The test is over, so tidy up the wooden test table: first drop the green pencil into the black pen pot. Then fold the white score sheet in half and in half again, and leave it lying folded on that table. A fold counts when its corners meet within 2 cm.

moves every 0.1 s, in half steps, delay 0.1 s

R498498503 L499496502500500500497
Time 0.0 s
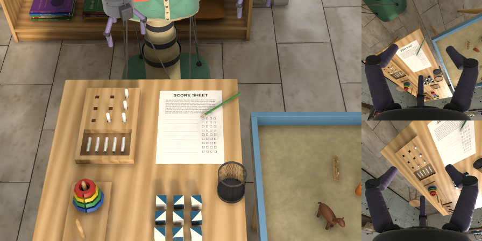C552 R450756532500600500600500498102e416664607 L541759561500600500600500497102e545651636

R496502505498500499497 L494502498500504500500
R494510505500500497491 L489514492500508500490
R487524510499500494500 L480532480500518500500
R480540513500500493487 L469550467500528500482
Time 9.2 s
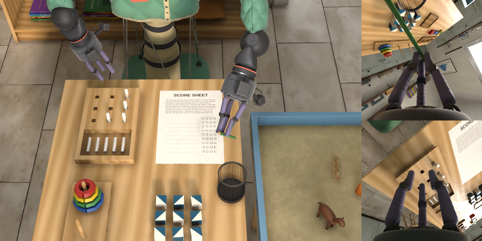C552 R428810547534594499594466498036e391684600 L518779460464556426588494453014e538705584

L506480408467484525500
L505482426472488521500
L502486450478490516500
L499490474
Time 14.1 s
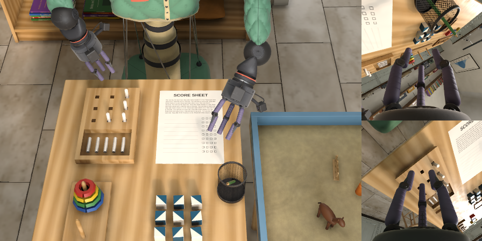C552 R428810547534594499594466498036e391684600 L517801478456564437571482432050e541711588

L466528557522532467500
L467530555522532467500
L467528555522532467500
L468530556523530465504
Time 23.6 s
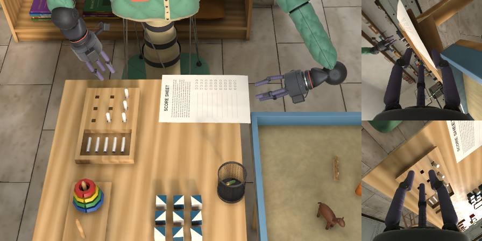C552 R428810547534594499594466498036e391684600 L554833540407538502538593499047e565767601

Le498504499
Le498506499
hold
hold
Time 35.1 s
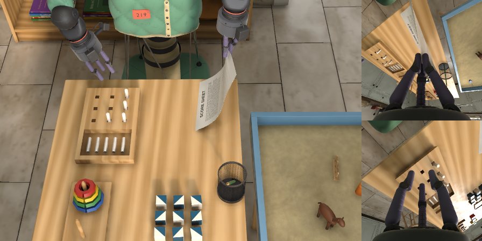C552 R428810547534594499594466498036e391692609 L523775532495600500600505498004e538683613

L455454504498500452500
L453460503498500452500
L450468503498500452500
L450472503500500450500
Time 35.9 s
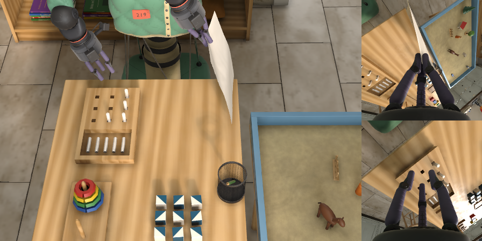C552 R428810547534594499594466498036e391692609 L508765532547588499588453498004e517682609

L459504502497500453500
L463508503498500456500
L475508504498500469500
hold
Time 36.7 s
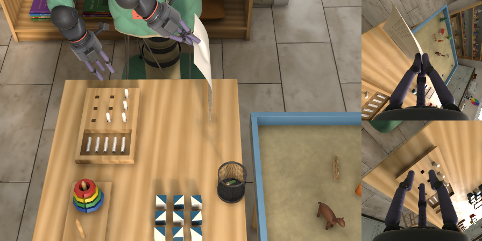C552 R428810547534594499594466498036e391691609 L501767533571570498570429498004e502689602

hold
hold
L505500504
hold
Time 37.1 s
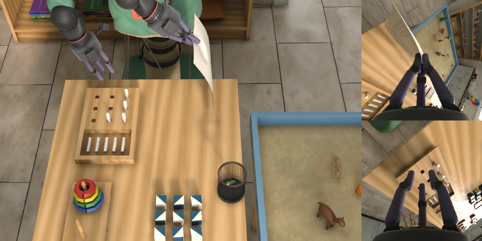C552 R428810547534594499594466498036e391692609 L500767532571570498570429498004e502689602

hold
hold
hold
hold
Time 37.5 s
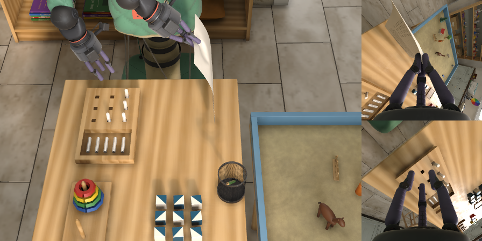C552 R428810547534594499594466498036e391692609 L501767533571570498570429498004e502689602

L492516501500500503500
L482538501
L469566502502500511500
L463582503501500518500
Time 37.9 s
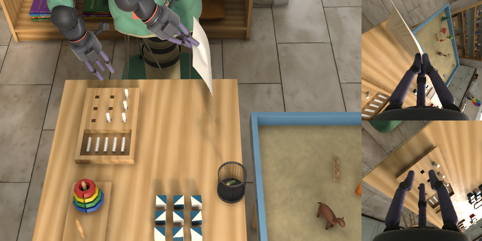C552 R428810547534594499594466498036e391692609 L499771533570571498571430498004e501690601

L468578503501500533500
L478566503501500543500
L488548503500500550500
L493534502499500552500
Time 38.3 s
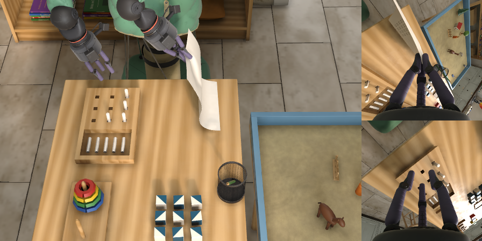C552 R428810547534594499594466498036e391692609 L494783533557582499582443498004e501693599

L498528503501500553500
L499524502501500553500
L502524501501500553500
L504522501501500553500
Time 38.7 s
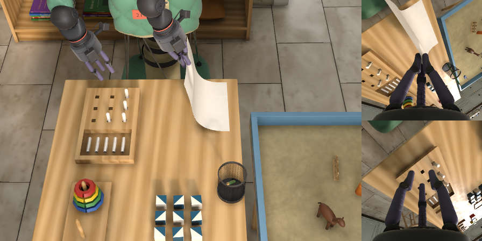C552 R428810547534594499594466498036e391692609 L493788533532595500595468497004e510690602

L507522500501500553500
L510522500500500554500
L512524501500500554500
L514526501501500553500
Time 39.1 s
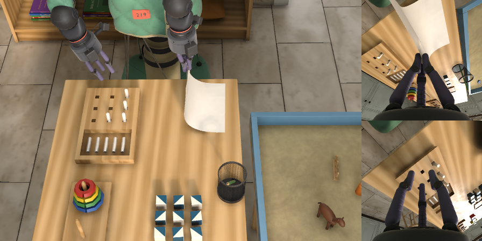C552 R428810547534594499594466498036e391692609 L494793533504600500600496497004e520689604

L516526502501500553500
L520528500499500552500
L522528501499500552500
L524530501499500552500
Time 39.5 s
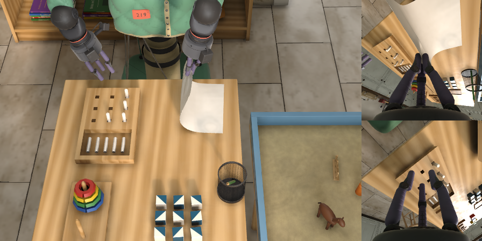C552 R428810547534594499594466498036e391692609 L497797533475597501597525497004e529690604

L524532501501500553500
L527534500501500553500
L529536501501500553500
L532540501501500553500
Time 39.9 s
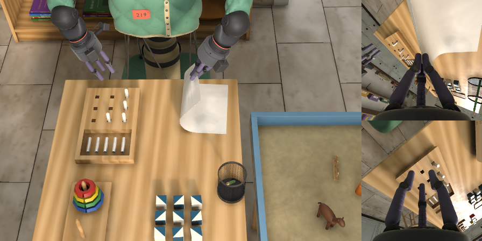C552 R428810547534594499594466498036e391692609 L501803533449586502586551498004e539697602

L534544501501500553500
L539548501501500553500
L542556501499498552500
L544560500500498550500
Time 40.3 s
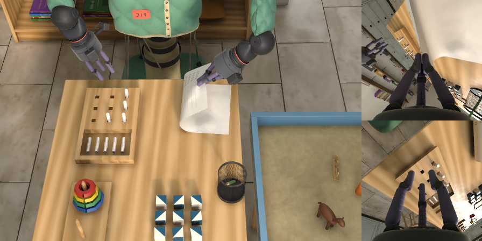C552 R428810547534594499594466498036e391692609 L506811532427568503568573498004e548709598

L539560501501498543500
L532552501499500534500
L519534501
hold
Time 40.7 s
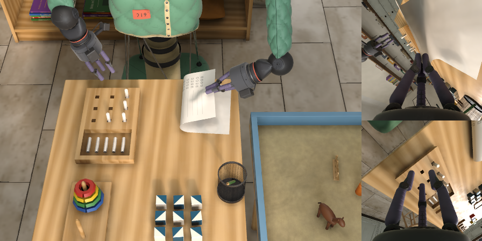C552 R428810547534594499594466498036e391691609 L512820532413549503549587499004e556727594

hold
hold
hold
L499498502
hold
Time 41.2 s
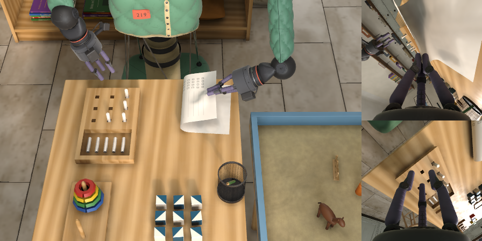C552 R428810547534594499594466498036e391692609 L513822532412547502547588498004e557731593

L496498502
hold
hold
hold
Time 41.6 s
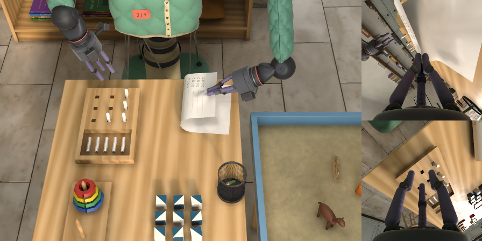C552 R428810547534594499594466498036e391692609 L513822532412547502547588498004e557731593

L508504499
L521512495
L533520492
L537524490
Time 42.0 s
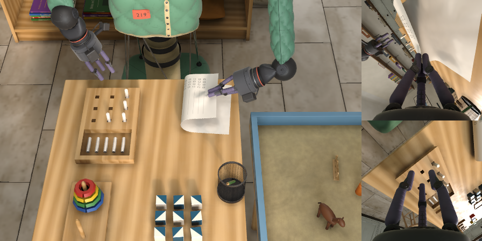C552 R428810547534594499594466498036e391692609 L515823532412547502547588498004e557732593

L539526491
L539528491
L536524492
L530520493500498500500
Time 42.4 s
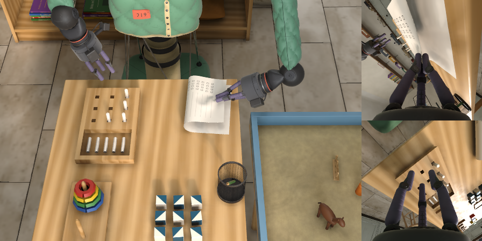C552 R428810547534594499594466498036e391691609 L522828530412547503547588498004e559741592

L521512495
hold
L502500501500500500500
hold
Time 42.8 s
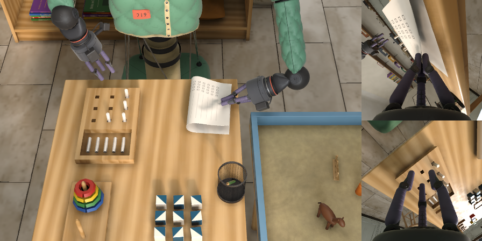C552 R428810547534594499594466498036e391691609 L525830529412547502547588499004e560744592

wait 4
L499494502
hold
hold
hold
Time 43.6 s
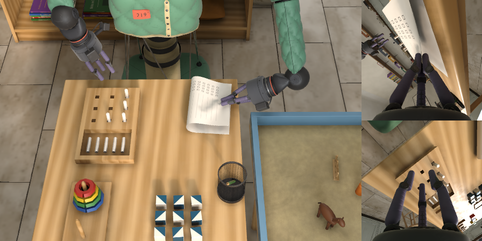C552 R428810547534594499594466498036e391692609 L524830529412547502547588499004e560744591

hold
R514500498500500503500
R532502494499502504500 L499498502
R561506488501502508500 L499502502
R587508483500502513500 L499504502500500503500
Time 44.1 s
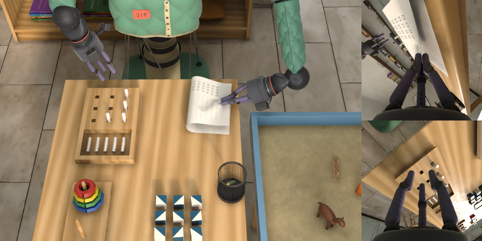C552 R431810546533594499594467497036e394692608 L524830529412547502547588499004e560744591

R611512478501504516500 L499506502
R626514474500504517500 L499506502
R635516473501504518500 L499506502
R637516472500504520500 L499506502499500502500
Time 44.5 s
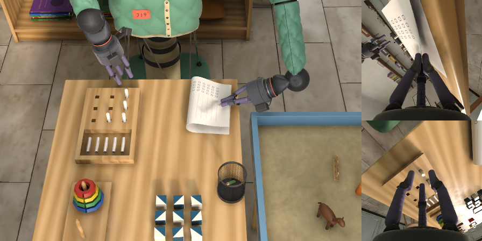C552 R445812543526597499597474496036e404694603 L524831529411546502546589499004e560746591

R637516472500504520500 L499506502
R637516472499504519500 L499506502
R636516474500504517500 L499506502500500503500
R635514473500504517500 L499506502
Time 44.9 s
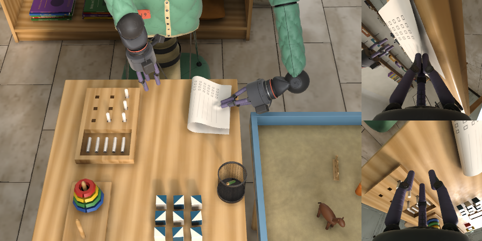C552 R467815538515599500599485493036e422700597 L524833529411545502545589499004e560747591

R629514473500504517500 L498506503
R619512476500504517500 L499504502
R596510481499504514500 L498502503
R571506488 L498502503
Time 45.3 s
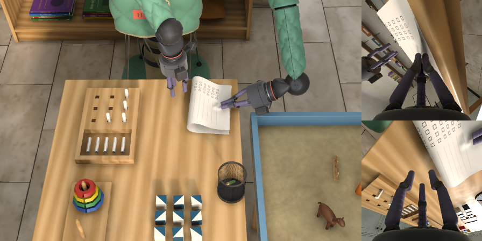C552 R489818533504600500600496491036e441710593 L524834529410544502544590499004e560749591

R540502493499502504500
L498502503500500500500
R506498499
hold
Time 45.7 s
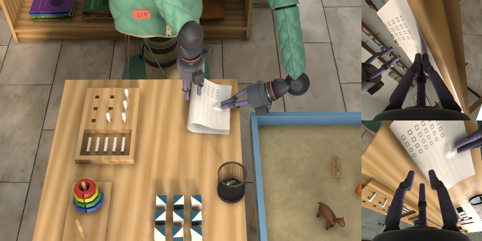C552 R498819532500600500599500490036e450716592 L524835529410544502544590499004e560750591

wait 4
R496496502
hold
hold
hold
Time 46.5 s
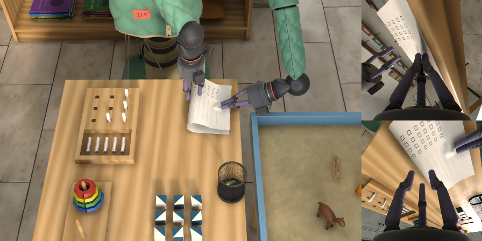C552 R498819532500600500599500490036e450716592 L525835529410543502543590499004e560750591

hold
R502516501500500497500
R504534501499500494500
R500554503499500494500
R494562501
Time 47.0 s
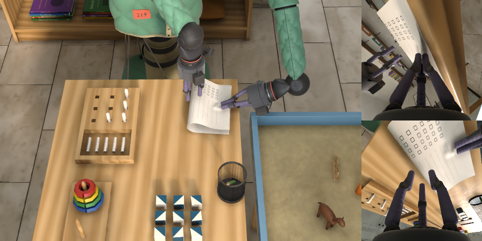C552 R498823531502600500599498490036e450718591 L525835529410543502543590499004e560750591

R488562503
R486556502
R490548503
R493538502
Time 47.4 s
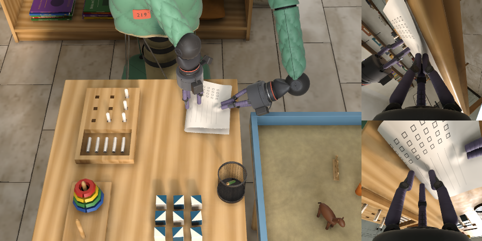C552 R497831532503600500599497490036e450722590 L525835529410543502543590499004e560750591

R496524502
R496510502
R496488505
R497472510
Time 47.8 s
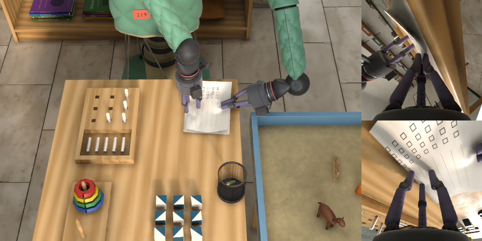C552 R497836531503600500599497490036e450725589 L525834529410543502543590499004e560750591

R501464536
R505462564
R508474590
R508486600
